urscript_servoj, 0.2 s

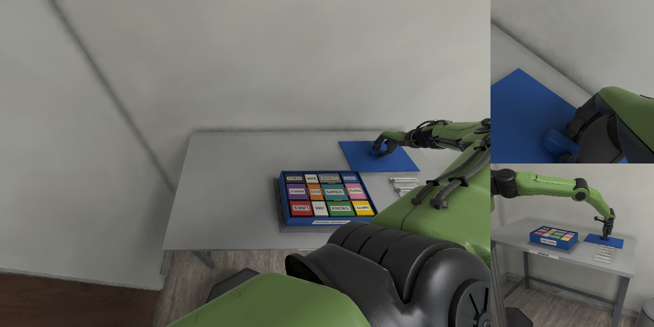R joints -57 95 47 29 114, 327 -752 25, 0 0 -100, 91 -40 0, 13, tips 15 31 124, 24 59 125, 6 59 125, -10 40 65. Torso joints 654. Base. Head -25 52. Camera 118 -32 582, 56 -26 -79, -42 -91 0
servoj([-0.9886, 1.6499, 0.8195, 0.5030, 1.9911])
rq_move(221)
set_thumb([0.015, 0.031, 0.124])
set_index([0.024, 0.059, 0.125])
set_middle([0.006, 0.059, 0.125])
set_ring([-0.010, 0.040, 0.065])
set_torso([0.654])
set_base([0.000, 0.000, 0.0000])
set_head([-0.4376, 0.9090])

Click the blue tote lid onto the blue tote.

rq_move(255)
set_thumb([0.016, 0.040, 0.122])
set_index([0.023, 0.054, 0.124])
set_middle([0.006, 0.058, 0.124])
set_ring([-0.010, 0.040, 0.062])
set_base([0.000, 0.000, 0.0002])
